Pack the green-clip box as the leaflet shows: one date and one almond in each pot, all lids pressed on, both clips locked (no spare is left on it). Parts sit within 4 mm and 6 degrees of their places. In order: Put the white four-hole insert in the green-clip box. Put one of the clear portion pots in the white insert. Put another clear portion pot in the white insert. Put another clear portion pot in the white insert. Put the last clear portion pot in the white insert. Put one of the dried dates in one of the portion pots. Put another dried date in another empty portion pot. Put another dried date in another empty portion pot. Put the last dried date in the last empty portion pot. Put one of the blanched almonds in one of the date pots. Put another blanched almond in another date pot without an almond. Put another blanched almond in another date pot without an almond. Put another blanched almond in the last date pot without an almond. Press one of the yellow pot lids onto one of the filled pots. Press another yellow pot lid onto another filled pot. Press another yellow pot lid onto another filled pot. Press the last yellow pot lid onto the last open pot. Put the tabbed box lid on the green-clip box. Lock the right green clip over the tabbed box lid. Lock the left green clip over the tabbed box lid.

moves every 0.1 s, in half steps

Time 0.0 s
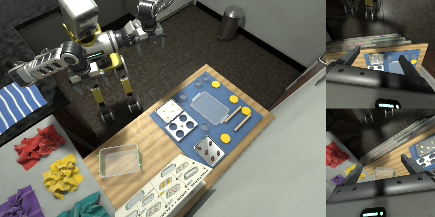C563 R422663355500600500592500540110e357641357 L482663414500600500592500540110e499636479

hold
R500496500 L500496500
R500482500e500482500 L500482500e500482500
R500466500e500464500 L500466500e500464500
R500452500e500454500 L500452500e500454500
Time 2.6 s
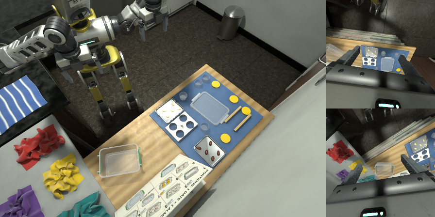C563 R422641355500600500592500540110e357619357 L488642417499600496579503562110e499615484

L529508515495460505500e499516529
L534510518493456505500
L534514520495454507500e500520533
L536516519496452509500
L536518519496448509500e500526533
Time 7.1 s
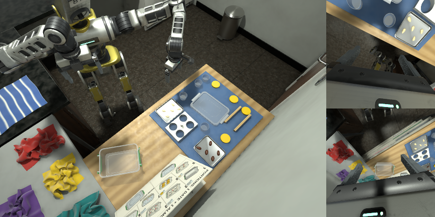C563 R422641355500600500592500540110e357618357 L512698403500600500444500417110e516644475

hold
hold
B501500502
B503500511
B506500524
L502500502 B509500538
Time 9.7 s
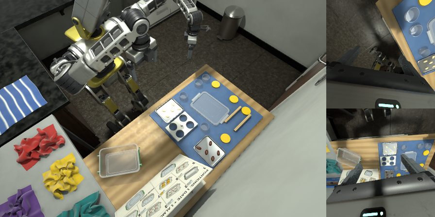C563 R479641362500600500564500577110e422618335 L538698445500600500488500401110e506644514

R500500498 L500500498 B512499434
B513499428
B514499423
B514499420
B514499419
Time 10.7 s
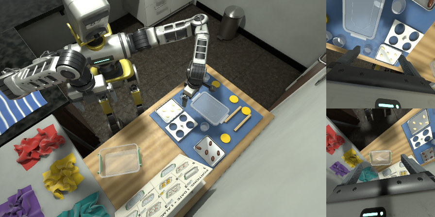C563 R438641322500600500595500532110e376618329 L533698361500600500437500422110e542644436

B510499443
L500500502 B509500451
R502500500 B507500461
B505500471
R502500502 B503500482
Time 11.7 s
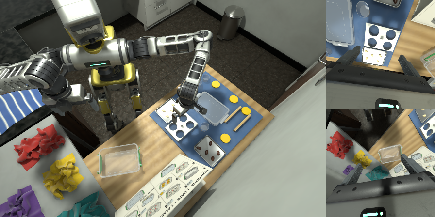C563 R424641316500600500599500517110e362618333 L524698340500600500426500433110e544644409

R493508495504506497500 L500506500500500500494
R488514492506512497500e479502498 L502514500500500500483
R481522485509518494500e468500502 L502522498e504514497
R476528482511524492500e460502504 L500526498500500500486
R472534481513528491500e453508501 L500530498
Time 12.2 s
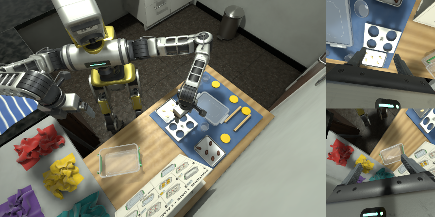C563 R420646313506600507600494501110e356619333 L524703340500600500426500433079e545646408

R471534477514530489500e453508501 L501532496500500500482e504518497
R469536478516530489500 L502536498
R469538478516532489500 L504542497500500500483e504522497
R469538478514532489500 L502542498
R471536475514532489500 L502542500e502520498
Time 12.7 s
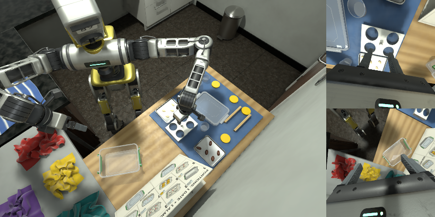C563 R411656307519597517595486471110e343625332 L524713339500600500426500433044e546651407

R470536473514530489500 L502540498
R470536473516530489500 L502538498
R469536476516530489500e458524502 L502534498e501512496
R469538476515532491500 L500532498500500500497
R471536475515532491500 L500530500500498500507
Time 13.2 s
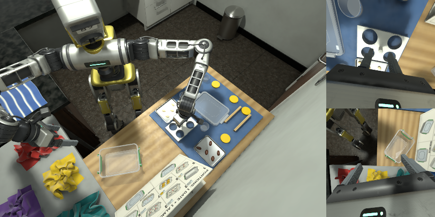C563 R403666300534591523581484443110e332633333 L525723338500600501426500433041e546654406

R471538475516532489500 L500526500
R468534474514530489500 L500524500
R468534474514530489500 L500522500
R468536474514532489500 L500518500
R468536474515532491500 L500514500500500500503
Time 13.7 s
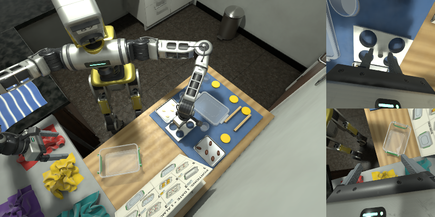C563 R395675293550584523559486421110e323641335 L525728338500600500426500433044e546655405

R468536474515530491500 L500512500
R468536474516530489500 L500510500500500500496
R470534473514530489500
R472532473512530489500
R475528476513526491500 L500500500
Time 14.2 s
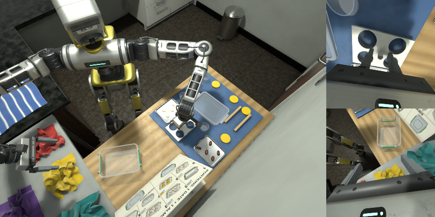C563 R387685286563576518534493406110e316649338 L525730338500600500426500433040e546656404

R478526480511522492500
R480522483509518494500
R483518485507516495500
R488514488506514497500
R492512491506510497500
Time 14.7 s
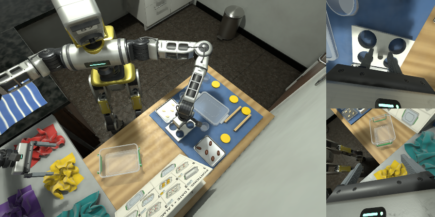C563 R383690282569571513519499402110e313653339 L525730338500600500426500433040e546656404

R495506495
hold
hold
hold
L500500500500500500492
hold
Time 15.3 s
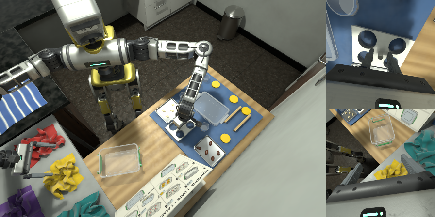C563 R382690281570571513518500402110e313653339 L525730338500600500426500433032e546656404

hold
L500500500500500500492
hold
L500500500500500500492
hold
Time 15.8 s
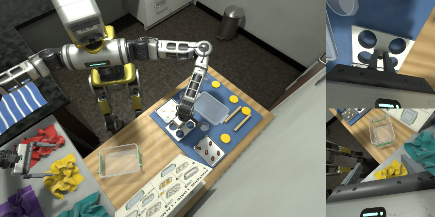C563 R382690281570571513518500402110e313653339 L525730338500600500426500433016e546656404

L500500500500500500493
hold
hold
L500500500500500500495
L500500500500500500495
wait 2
L500484500
L500464500
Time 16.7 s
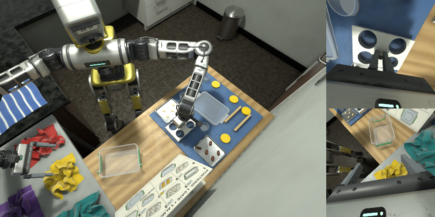C563 R382690281570571513518500402110e313653339 L525728338500600500426500433013e546656405

L500444500
L498434498
L486422492
L472418483500502500500
L451432471500508500500
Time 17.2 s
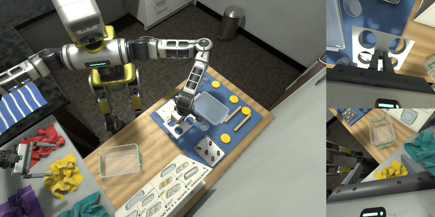C563 R382690281570571513518500402110e313653339 L521709336500600500425500434013e545652405

L435452460500516500500
L423476452500520500500
L419490449500518500500e470464420
Re500492502 L416498447500516500500
L416498447500516500500
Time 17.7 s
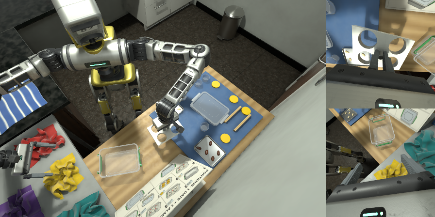C563 R382690281570571513518500402110e313652340 L500704323501600500415501447013e539643386

L416500447500518500500
L416500447498518500500
L416500447498516502500
L417498449500516502500e442488432
L419498449500516500500
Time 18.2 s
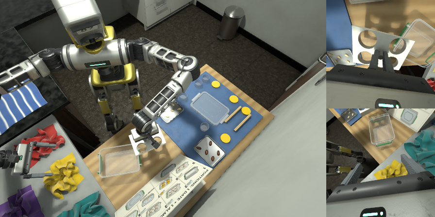C563 R382690281570571513518500402110e313652340 L478704309500600501408501460013e525640365

L417500449498518500500
L414500447498518500500
L417500449498516500500
L421500452500518500500
R500500500 L428502455500520500500
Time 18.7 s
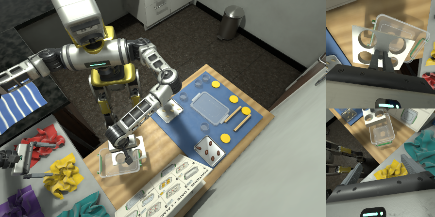C563 R382690281570571513518500402110e313652340 L456704296500600501403501476013e505641350

L437506461498516500500
L447512468498510500500
L460520475
L472528483
L488528492
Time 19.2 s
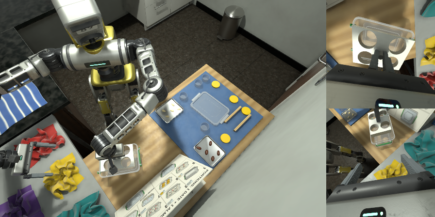C563 R382690281570571513518500402110e313652340 L444709289500600500402500482013e491645343

L498522498
L500512500
hold
L500500500
hold
L500502500
L500514498
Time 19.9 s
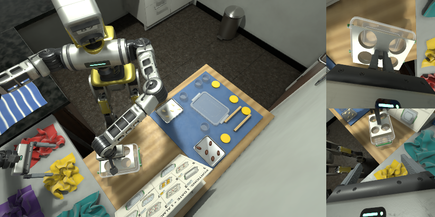C563 R382690281570571513518500402110e313652340 L444711289500600500402500482013e491647342

L500530498
L502544498
L502550498
L502552498
L500550500
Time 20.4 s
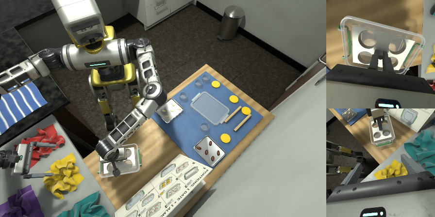C563 R382690281570571513518500402110e313652340 L445722288500600500402500482013e490653341

L500544500
L500536500
L500526500
L500518500e496502499
hold
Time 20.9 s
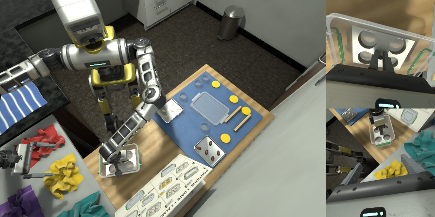C563 R382690281570571513518500402110e313652340 L445731288500600500402500482013e489657341

L500502500
hold
hold
L500502500500500500521
hold
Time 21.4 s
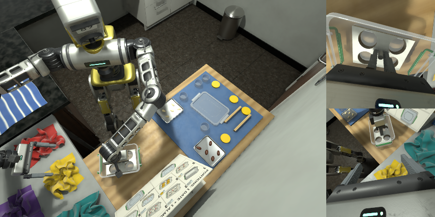C563 R382690281570571513518500402110e313652340 L445732288500600500402500482033e489657341

hold
hold
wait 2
L500482500
L500462500
L502442502
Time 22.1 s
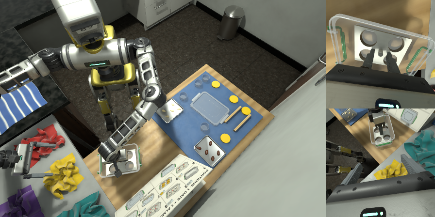C563 R382690281570571513518500402110e313652340 L445727288500600500402500482034e490655341

L507430503500500500504
L523424514
L540426529500500500506
L561446541
L577470550502500500505
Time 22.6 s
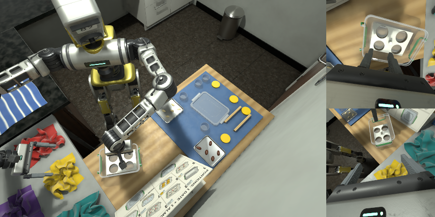C563 R382690281570570513518500402110e313652339 L455709295500600499402500482047e501644346

L584490555
L584498557500500500505
L584500557500500500500
L584500557502500500505
L586500555e566498569
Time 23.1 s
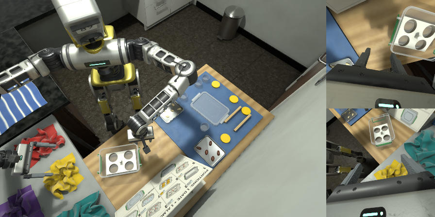C563 R382690281570570513518500402110e313652340 L477708310500600500402500482057e523643362

L584500557502500500506
L583500557
L581502560
L579504562
L576504567
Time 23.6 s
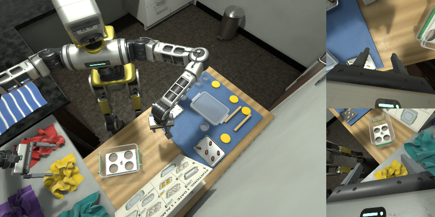C563 R382690281570570513518500402110e313652340 L499709326500600500402500482063e538645383

L573504569
L569506572500500500504
L568506574
L566504577
L566506577
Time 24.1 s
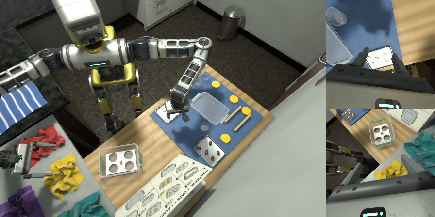C563 R382690281570570513518500402110e313652340 L517710346500600499402500482067e546655409

L564508579
L553508585
L542510590502500500503e479560600
L529510594
L514514595500500500494
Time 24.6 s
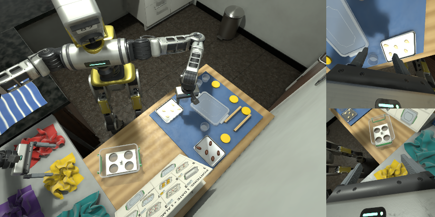C563 R382690281570571513518500402110e313652340 L529713369500600499402500483068e542670436

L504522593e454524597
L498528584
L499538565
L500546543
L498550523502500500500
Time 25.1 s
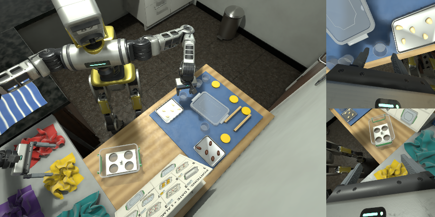C563 R382690281570571513518500402110e313652340 L529722386500600499402500482064e530675458

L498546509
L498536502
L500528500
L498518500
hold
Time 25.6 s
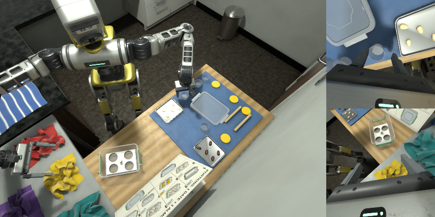C563 R382690282570570513518500402110e313652340 L529728387503600500402503482064e529674459

hold
hold
L496504501
L496492501499500506505
L502482502499500506503
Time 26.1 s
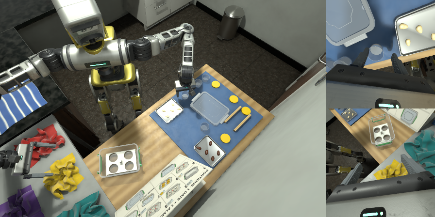C563 R382690281570571513518500402110e313652340 L529727387501600500402501482069e529674459

L507474503501500504508
L513480504
L515490505e495508505
L511498504
hold
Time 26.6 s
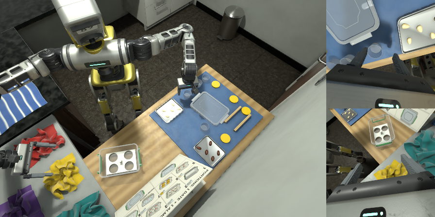C563 R382690281570571513518500402110e313652340 L532723388500600500402500482072e528675460

L500500500
hold
L502500502
L509500506
L516502511
L517506513
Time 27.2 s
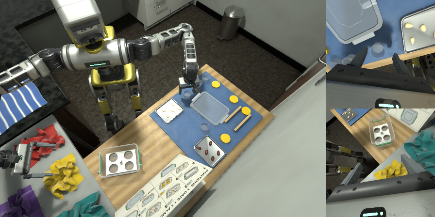C563 R382690281570571513518500402110e313652340 L534724390500600500402500482072e527675461

L514512511
L509518506
L502524502
L498524500
L498520500
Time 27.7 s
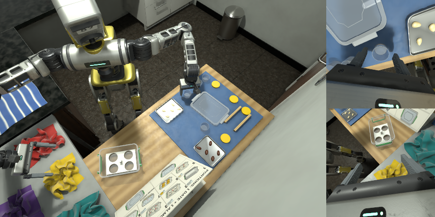C563 R382690281570571513518500402110e313652340 L535729391500600500402500482072e526674462

L500512500
hold
hold
hold
L500500500500500500497
hold
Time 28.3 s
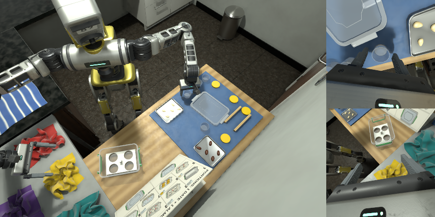C563 R382690281570571513518500402110e313652340 L535730391500600500402500482069e526674462

L500500500500500500497
hold
L500500500500500500497
hold
L500500500500500500497
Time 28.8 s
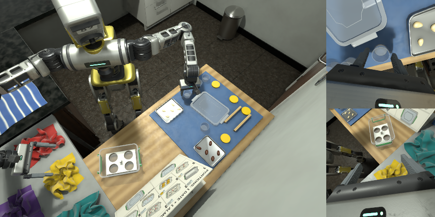C563 R382690281570571513518500402110e313652340 L535730391500600500402500482060e526674462

hold
L500500500500500500497
hold
L500500500500500500497
hold
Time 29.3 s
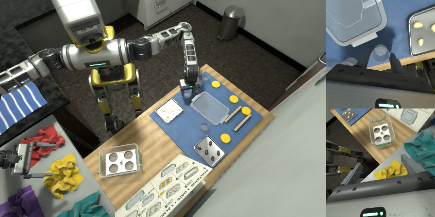C563 R382690281570571513518500402110e313652340 L535730391500600500402500482054e526674462

L500500500500500500497
Le498508500
L500500500500500500497
hold
L500500500500500500497
hold
L500500500500500500497
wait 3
L500500500500500500497
hold
hold
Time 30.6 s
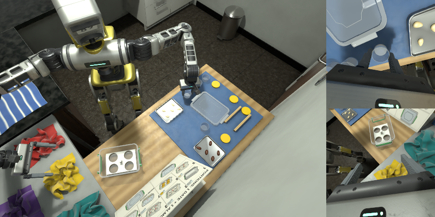C563 R382690281570571513518500402110e313652340 L535730391500600500402500482046e526675462

L500484498
L499466496
L498448488
L499440474
L496444448e545472448
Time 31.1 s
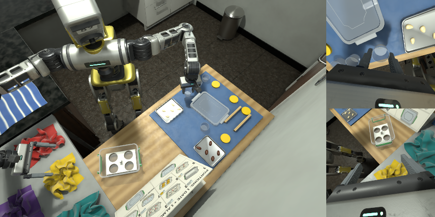C563 R382690281570571513518500402110e313652340 L535720388500600500402500482046e529674459

L493456424500500500500
L490468408
L491476402
L489482402
L486484405
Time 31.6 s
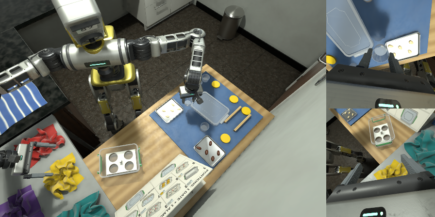C563 R382690281570571513518500402110e313652340 L533711365500600501402500482046e543664435

L472484410
L460486412
L447488419
L438490424
L433492429
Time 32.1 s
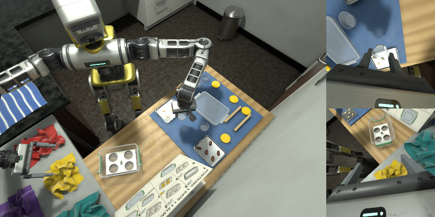C563 R382690281570571513518500402110e313652340 L521708342500600501402500482046e546657409

L430492432e487474411
L428492433
L428490433
L428492435
L427494437
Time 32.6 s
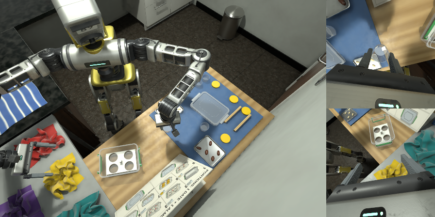C563 R382690281570571513518500402110e313652340 L502706324500600501402500482046e540651385

L425496437
L423496438e450484420
L419496442
L418496445
L418498447
